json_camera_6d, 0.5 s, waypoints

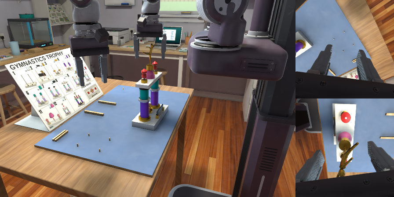R 9 -170 845, 0 92 40, -99 -6 14, 94. L -157 -55 612, 0 92 40, -90 17 -39, 53. Base. Camera 471, 0 -92 -40
{"right": {"position": [0.009, -0.170, 0.845], "rotation": [-0.148, 0.399, -0.905, -0.989, -0.060, 0.136], "gripper": 0.094}, "left": {"position": [-0.157, -0.055, 0.612], "rotation": [0.429, 0.361, -0.828, -0.903, 0.174, -0.392], "gripper": 0.053}, "base": [0.000, 0.000, 0.000]}

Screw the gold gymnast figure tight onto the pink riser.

{"right": {"position": [0.009, -0.170, 0.846], "rotation": [0.787, 0.248, -0.565, -0.617, 0.316, -0.720], "gripper": 0.094}, "left": {"position": [-0.157, -0.055, 0.612], "rotation": [0.429, 0.361, -0.828, -0.903, 0.173, -0.393], "gripper": 0.053}, "base": [0.000, 0.000, 0.000]}
